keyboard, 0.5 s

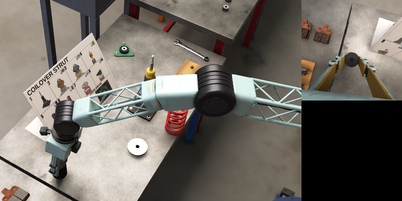R -222 1450 848, -16 98 7, 38 0 93, 55. Camera 1520, 7 77 63, 100 -9 0

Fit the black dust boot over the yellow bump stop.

> r27 w1 x13
